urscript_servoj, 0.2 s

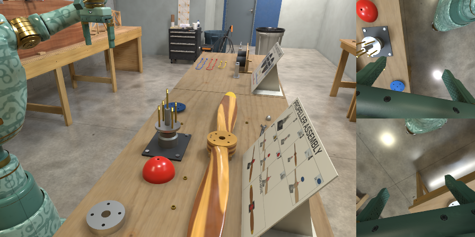R joints 106 50 -93 125 -116 110 -140, 365 -192 1132, 0 0 -100, 0 100 0, 110. L joints 132 62 -101 108 -116 134 -92, 389 318 1271, 0 0 -100, -100 0 0, 110. Torso joints 408. Base. Camera 1129 -344 1433, -47 77 -44, 85 52 0
servoj([1.8463, 0.8685, -1.6212, 2.1868, -2.0245, 1.9250, -2.4482]) # right
rq_move(0) # right
servoj([2.2987, 1.0861, -1.7621, 1.8830, -2.0220, 2.3358, -1.6106]) # left
rq_move(0) # left
set_torso([0.408])
set_base([0.000, 0.000, 0.0000])

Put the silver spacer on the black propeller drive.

servoj([1.8463, 0.8677, -1.6217, 2.1843, -2.0243, 1.9253, -2.4504]) # right
servoj([2.2982, 1.0842, -1.7625, 1.8805, -2.0218, 2.3355, -1.6112]) # left
set_base([0.013, 0.010, 0.0275])
